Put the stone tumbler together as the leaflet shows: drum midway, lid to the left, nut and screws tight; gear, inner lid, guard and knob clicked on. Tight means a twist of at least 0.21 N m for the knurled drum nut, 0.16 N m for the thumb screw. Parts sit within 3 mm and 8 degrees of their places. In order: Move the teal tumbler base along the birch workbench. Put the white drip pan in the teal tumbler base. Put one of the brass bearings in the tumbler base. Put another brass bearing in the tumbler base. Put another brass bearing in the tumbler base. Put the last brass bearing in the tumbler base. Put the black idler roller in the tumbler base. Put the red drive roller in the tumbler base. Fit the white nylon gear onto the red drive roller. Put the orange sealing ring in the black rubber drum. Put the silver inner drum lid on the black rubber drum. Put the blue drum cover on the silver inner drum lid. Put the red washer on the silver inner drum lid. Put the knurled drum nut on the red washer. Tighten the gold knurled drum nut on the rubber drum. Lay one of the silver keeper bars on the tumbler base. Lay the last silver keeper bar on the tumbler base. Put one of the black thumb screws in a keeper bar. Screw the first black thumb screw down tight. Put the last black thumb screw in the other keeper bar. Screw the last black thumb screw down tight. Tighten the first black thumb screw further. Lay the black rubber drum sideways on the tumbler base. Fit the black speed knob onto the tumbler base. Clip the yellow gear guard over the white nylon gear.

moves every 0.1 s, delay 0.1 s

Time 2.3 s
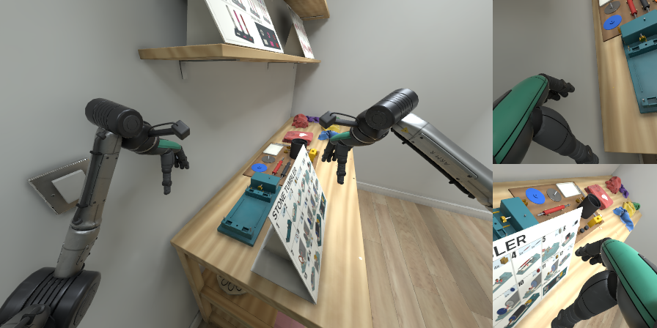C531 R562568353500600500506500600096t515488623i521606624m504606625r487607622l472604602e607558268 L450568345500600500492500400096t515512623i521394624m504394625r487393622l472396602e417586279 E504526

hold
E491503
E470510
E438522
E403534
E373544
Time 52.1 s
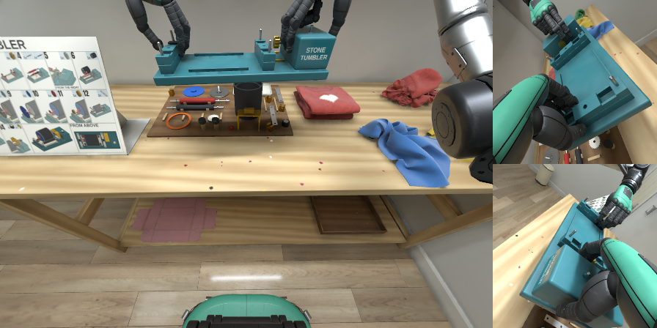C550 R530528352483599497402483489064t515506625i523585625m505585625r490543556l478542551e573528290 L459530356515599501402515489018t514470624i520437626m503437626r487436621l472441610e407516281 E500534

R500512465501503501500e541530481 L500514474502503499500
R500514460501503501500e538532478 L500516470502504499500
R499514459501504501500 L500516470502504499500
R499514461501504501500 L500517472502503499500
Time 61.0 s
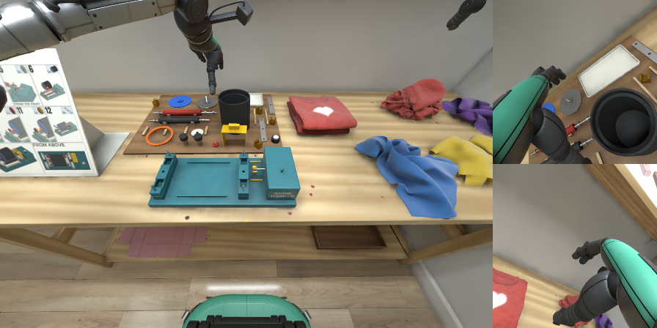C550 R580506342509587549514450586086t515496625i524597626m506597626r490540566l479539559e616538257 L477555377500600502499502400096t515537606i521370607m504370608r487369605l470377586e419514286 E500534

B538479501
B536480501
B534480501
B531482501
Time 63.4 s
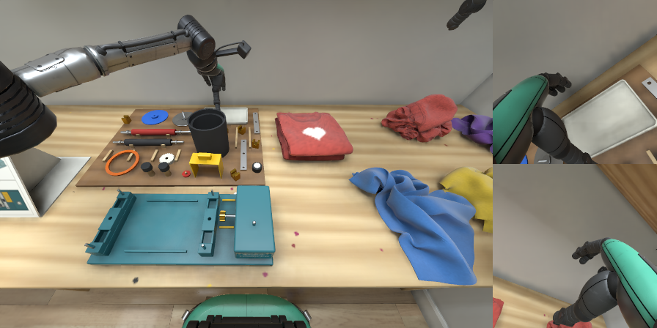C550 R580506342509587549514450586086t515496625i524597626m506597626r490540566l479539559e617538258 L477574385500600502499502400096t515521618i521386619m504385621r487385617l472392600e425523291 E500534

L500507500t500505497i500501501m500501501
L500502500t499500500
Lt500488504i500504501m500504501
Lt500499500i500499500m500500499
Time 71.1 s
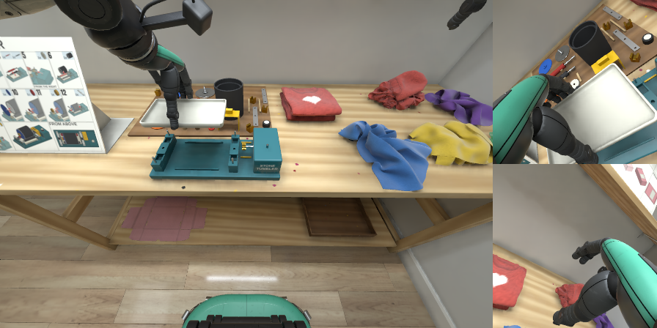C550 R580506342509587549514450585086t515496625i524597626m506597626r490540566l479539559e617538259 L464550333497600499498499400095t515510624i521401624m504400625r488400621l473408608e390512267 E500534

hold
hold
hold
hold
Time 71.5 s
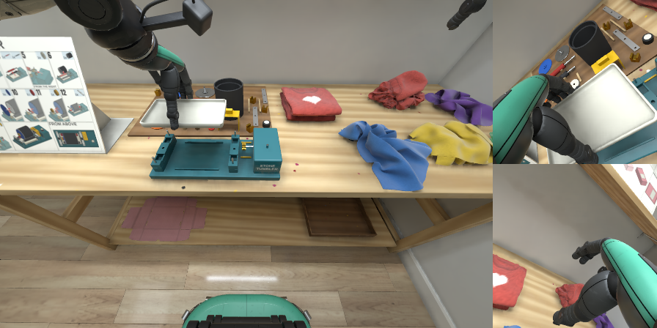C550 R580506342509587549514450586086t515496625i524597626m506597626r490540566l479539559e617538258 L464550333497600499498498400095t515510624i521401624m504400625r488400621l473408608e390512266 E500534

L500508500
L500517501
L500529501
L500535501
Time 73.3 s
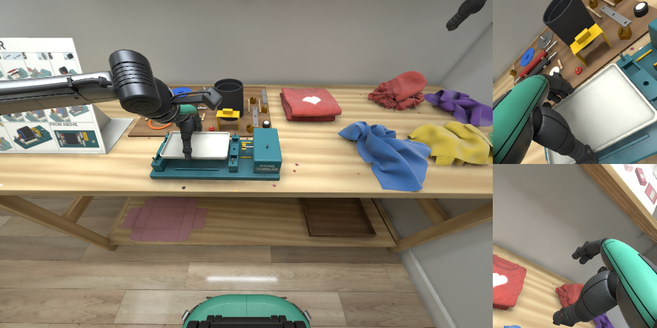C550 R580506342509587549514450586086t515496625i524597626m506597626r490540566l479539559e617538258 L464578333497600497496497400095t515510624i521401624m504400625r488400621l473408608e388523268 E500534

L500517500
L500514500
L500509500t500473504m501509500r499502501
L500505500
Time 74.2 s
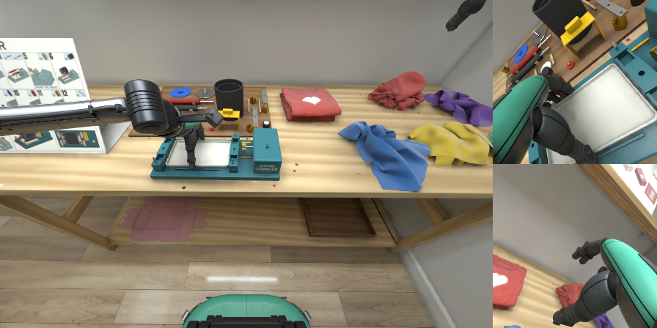C550 R580506342509587549514450586086t515496625i524597626m506597626r490540566l479539559e617538259 L464585333498600499497499400095t515511624i521401624m504400625r487400622l473408608e388525269 E500534

L500489500
L500484500
L500481499t500472504m500509501
L500481499
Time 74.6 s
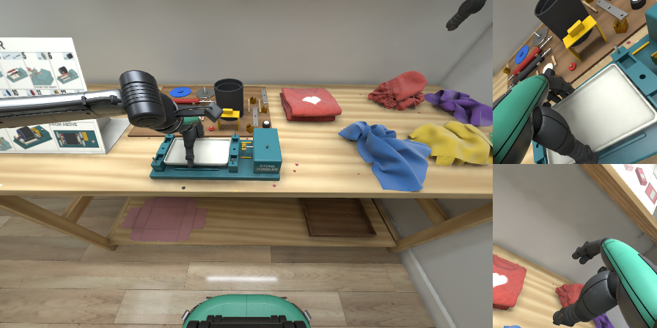C550 R580506342509587549514450586086t515496625i524597626m506597626r490540566l479539559e617538258 L464581333498600498496498400095t515510624i521400624m505400625r487399622l473408608e389523268 E500534

L500481500
L500482500
L500486500
L500489500
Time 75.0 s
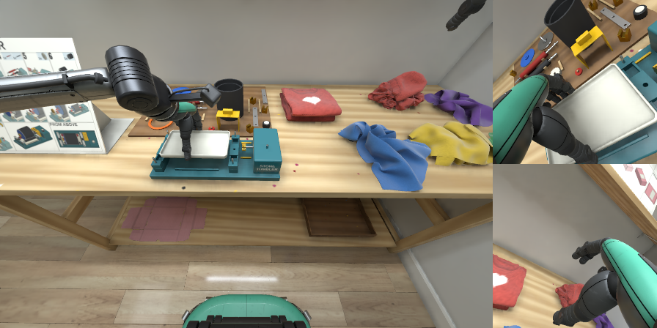C550 R580506342509587549514450586086t515496625i524597626m506597626r490540566l479539559e617538258 L464574333498600497497497400095t515510624i521400624m504400625r487399622l473408608e388521268 E500534

L500494500
Lt501473504i499516502
L500499500
hold
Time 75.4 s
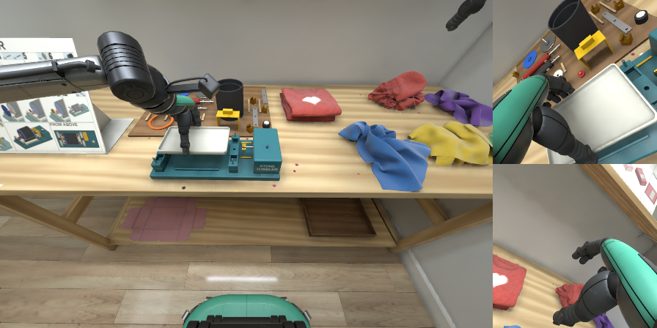C550 R580506342509587549514450586086t515496625i524597626m506597626r490540566l479539559e617538258 L464571333498600497496497400095t515510624i521400624m504400625r487399622l473408608e389520267 E500534

hold
L499504497503499500500
L499508496505499500500
L500515496504499500500
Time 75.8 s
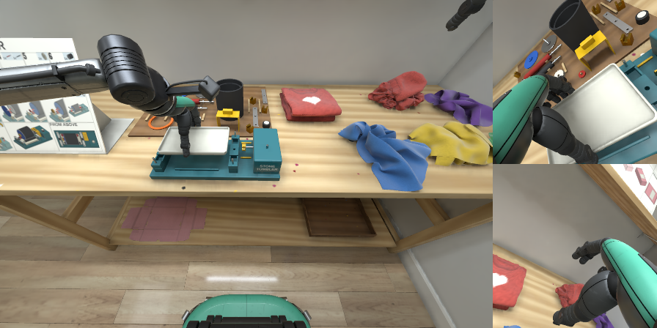C550 R580506342509587549514450586086t515496625i524597626m506597626r490540566l479539559e617538258 L464573333498600501497501400095t515510624i521400624m504400625r487399622l473408608e388521267 E500534

L500518498502500500500e501504501
L500519499
L500517500
L500516500
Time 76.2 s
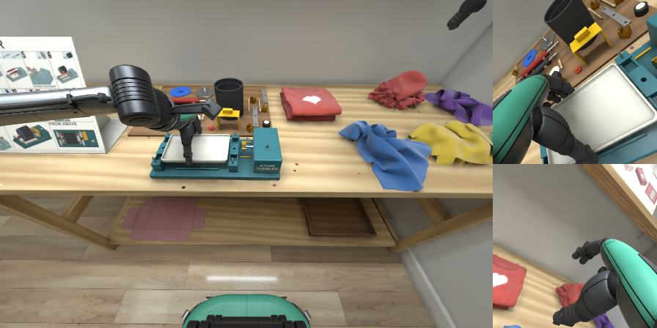C550 R580506342509587549514450586086t515496625i524597626m506597626r490540566l479539559e617538258 L464579332497600503497502400095t515510624i521400624m504400625r487399622l473408608e387522267 E500534

L501514500
L500511499
L500507500
hold
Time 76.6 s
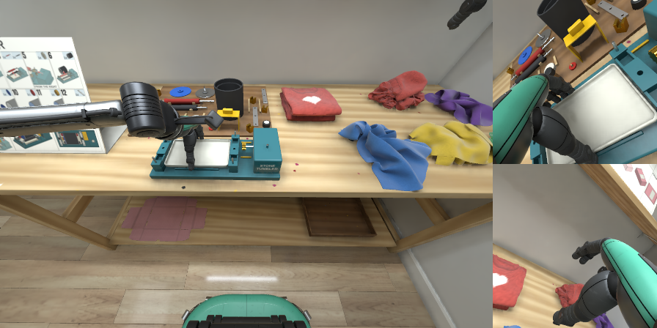C550 R580506342509587549514450586086t515496625i524597626m506597626r490540566l479539559e617538259 L464583332498600502497502400095t515510624i521400624m504400625r487399622l473408608e388524268 E500534

hold
hold
L499506499t501487503i500508501m500505500r501501500
Lt500499500i500500501m500500501r500500501
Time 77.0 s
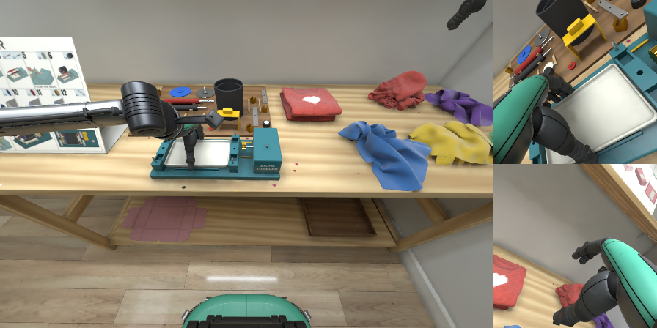C550 R580506342509587549514450586086t515496625i524597626m506597626r490540566l479539559e617538259 L464584332498600501497501400096t514511623i521400624m504400625r487399622l473408608e388524268 E500534

L499506499t500501500i500499500m500499500r500499500l500499500
Lt500501499i500499500m500498500r500498500l500498499
Lt500501499i500499500m500498500r500498500l500497499
Lt500502499i500498500m500497500r500497500l500496498
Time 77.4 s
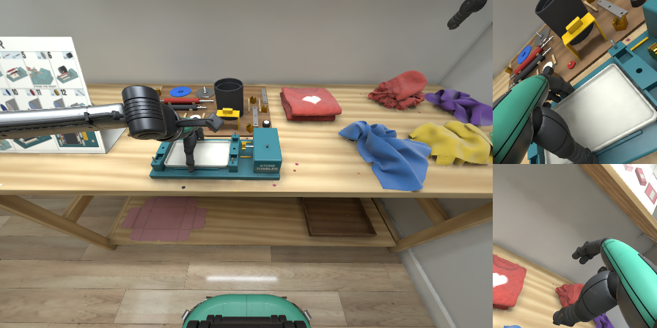C550 R580506342509587549514450586086t515496625i524597626m506597626r490540566l479539559e617538259 L464585332498600503497502400096t515513622i521398624m504398625r487397622l473408608e388525268 E500534

Lt500506497i500493499m500491499r500493498l499492497
Lt500504498i500493498m500490498l499489494
Lt500501500m500492498l498486492
Lt502498501i500499499m500499499l499491495
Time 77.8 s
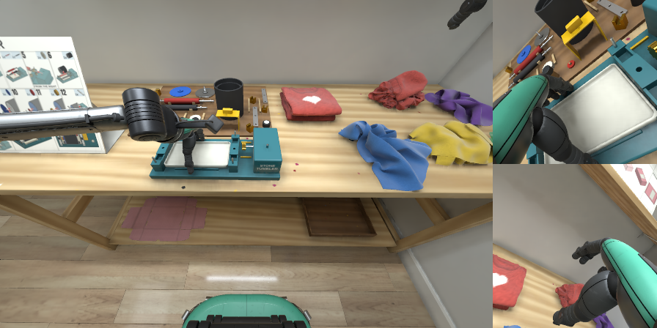C550 R580506342509587549514450586086t515496625i524597626m506597626r490540566l479539559e617538258 L464585332498600503497502400096t515518620i521390623m504388623r487390620l473398604e388525267 E500534

L500497500t502497501i500501500m500502500
L500493500
L500484500l500498499
L501478499t499500500
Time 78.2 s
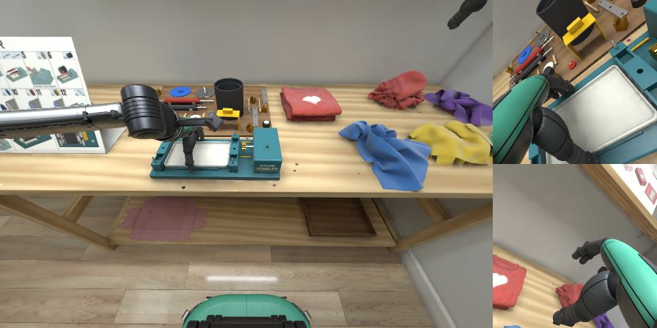C550 R580506342509587549514450586086t515496625i524597626m506597626r490540566l479539559e617538259 L464582332498600502497502400096t516515621i521391622m504390623r487390620l472393601e387524267 E500534

L501476500e501489499
L500481499
L500489500
L500496500
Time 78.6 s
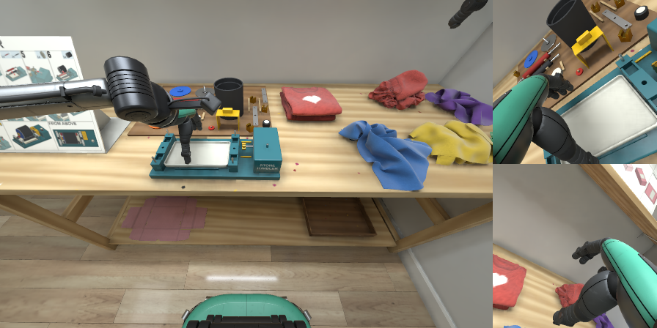C550 R580505342509587549514450586086t515496625i524597626m506597626r490540566l479539559e617538259 L464575332498600503497503400096t515515621i521391622m504390623r487390620l472393600e387521266 E500534

L500499500
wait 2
Ll500498499
Li501501501m500501501r500509502l499499499
Lt500499501i502502501m501502501r501541497l501521507
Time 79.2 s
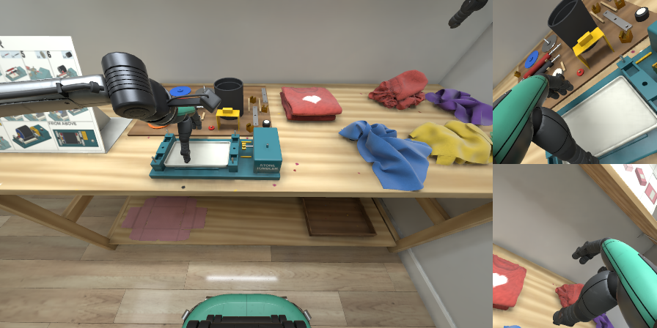C550 R580505342509587549514450586086t515496625i524597626m506597626r490540566l479539559e617538259 L464574332498600502497502400096t515515621i521391623m504390623r487390620l472392600e387521266 E500534

Lt500498501i503503501m502503501r502565471l505553501
Lt500497501i502502501m502503501r502553451l507564473
Lt500498501r502524453l505542456
Lr501504476l502515465
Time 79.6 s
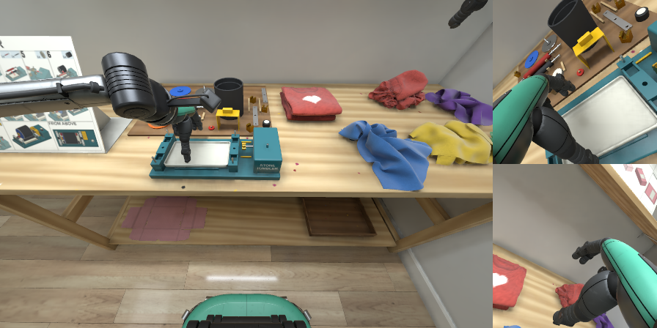C550 R580505342509587549514450586086t515496625i524597626m506597626r490540566l479539559e617538259 L464574332498600502497502400096t515512623i524393624m506394625r489460575l478461577e387521266 E500534

Ll500501484
Lr500500498l501500497
L504496503500502500500t500489501i500505501m500506500l501499497
L511490508500506500500t500488501i500511501m500512500r500500499
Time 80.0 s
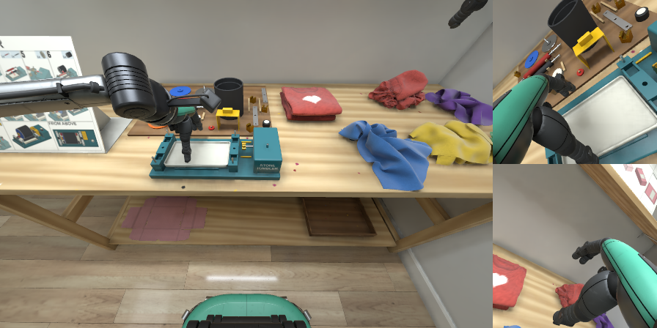C550 R580505342509587549514450586086t515496625i524597626m506597626r490540566l479539559e617538259 L464574332498600502497502400096t515512623i524394624m506394625r490460567l479462562e387521266 E500534

L520482516500511500500t500489501i500513501m500512500
L529476523500516499500t500490500i500512500m500512500l500500499
L534476528500519499500t500488500i500511500m500512500
L536484530501520499500t500488500i500511500m500512500e525493521
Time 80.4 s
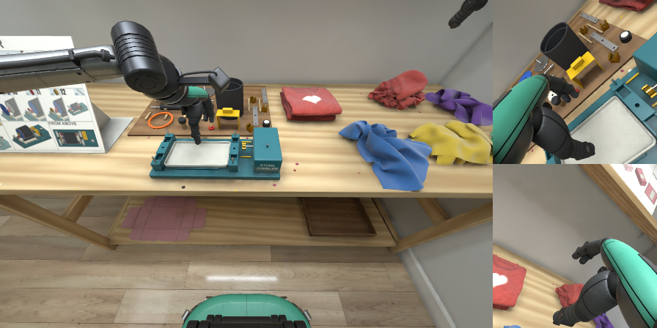C550 R580505342509587549514450586086t515496625i524597626m506597626r490540566l479539559e617538259 L473567339499600503480502402070t515496625i524411626m506410625r490460566l479461560e392519271 E500534

L536493530501520499500t500488500i500511500m500512500
L536498529501520499500t500489500i500511500m500512500
L536503529500520498500t500491500i500512500m500512500
L536507530501520498500t500492500i500506500m500505500
